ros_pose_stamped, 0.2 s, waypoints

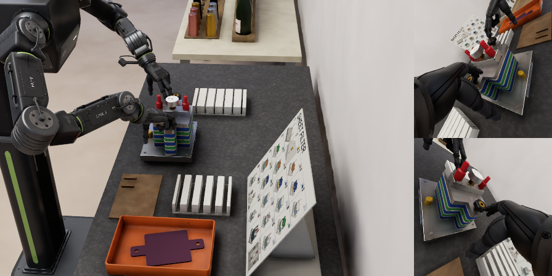R 416 -142 943, 13 12 -98, 74 65 18, 81, tips 13 -11 103, 18 97 101, 5 91 105, -9 34 55, -18 33 50. L 380 94 943, 13 -11 -99, -74 66 -17, 81, tips 12 11 103, 21 -93 103, 6 -93 105, -8 -34 56, -18 -33 50. Base. Camera 699 -1557 1882, -8 83 -56, 100 8 -1
right_pose: {position: {x: 0.4159, y: -0.1421, z: 0.9435}, orientation: {x: 0.408, y: 0.909, z: 0.082, w: 0.035}}
right_gripper: {position: 0.0806}
right_thumb: {thumb_x: 0.0126, thumb_y: -0.0106, thumb_z: 0.1032}
right_index: {index_x: 0.0175, index_y: 0.0970, index_z: 0.1006}
right_middle: {middle_x: 0.0053, middle_y: 0.0910, middle_z: 0.1052}
right_ring: {ring_x: -0.0085, ring_y: 0.0342, ring_z: 0.0552}
right_little: {little_x: -0.0178, little_y: 0.0332, little_z: 0.0496}
left_pose: {position: {x: 0.3801, y: 0.0940, z: 0.9435}, orientation: {x: -0.408, y: 0.909, z: -0.078, w: 0.036}}
left_gripper: {position: 0.0806}
left_thumb: {thumb_x: 0.0122, thumb_y: 0.0109, thumb_z: 0.1029}
left_index: {index_x: 0.0209, index_y: -0.0927, index_z: 0.1028}
left_middle: {middle_x: 0.0056, middle_y: -0.0928, middle_z: 0.1045}
left_ring: {ring_x: -0.0084, ring_y: -0.0340, ring_z: 0.0558}
left_little: {little_x: -0.0176, little_y: -0.0330, little_z: 0.0497}
base: {forward: 0.0000, left: 0.0000, turn_left: 0.000}

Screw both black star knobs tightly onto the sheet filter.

right_pose: {position: {x: 0.3778, y: -0.1322, z: 0.9429}, orientation: {x: 0.406, y: 0.910, z: 0.080, w: 0.034}}
right_thumb: {thumb_x: 0.0126, thumb_y: -0.0106, thumb_z: 0.1035}
right_index: {index_x: 0.0189, index_y: 0.0853, index_z: 0.1055}
right_middle: {middle_x: 0.0053, middle_y: 0.0905, middle_z: 0.1053}
right_ring: {ring_x: -0.0086, ring_y: 0.0342, ring_z: 0.0548}
right_little: {little_x: -0.0179, little_y: 0.0332, little_z: 0.0493}
left_pose: {position: {x: 0.3875, y: 0.1339, z: 0.9433}, orientation: {x: -0.406, y: 0.910, z: -0.078, w: 0.036}}
left_thumb: {thumb_x: 0.0122, thumb_y: 0.0110, thumb_z: 0.1029}
left_index: {index_x: 0.0203, index_y: -0.0897, index_z: 0.1038}
left_middle: {middle_x: 0.0055, middle_y: -0.0878, middle_z: 0.1055}
left_ring: {ring_x: -0.0084, ring_y: -0.0337, ring_z: 0.0557}
left_little: {little_x: -0.0173, little_y: -0.0331, little_z: 0.0498}
